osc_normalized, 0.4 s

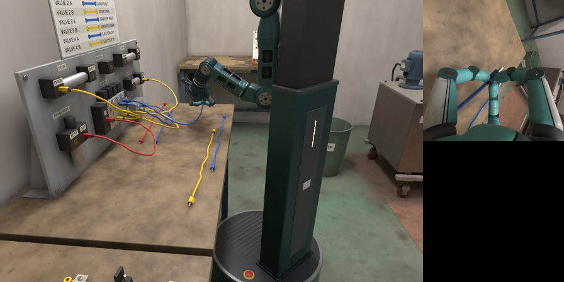R 387 54 878, 41 -55 -73, -44 -82 37, 12, tips 0 -16 135, 10 6 134, -14 8 136. Base. Camera -690 864 1290, 71 -56 -42, -62 -78 -2

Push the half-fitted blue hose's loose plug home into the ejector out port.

[0.125, 0.223, 0.285, -0.113, 0.007, 0.402, 1.00, 0.000, 0.000, 0.000, -0.004, -0.003, -0.007, 0.009, -0.006, -0.011, 0.000, 0.000, 0.000]
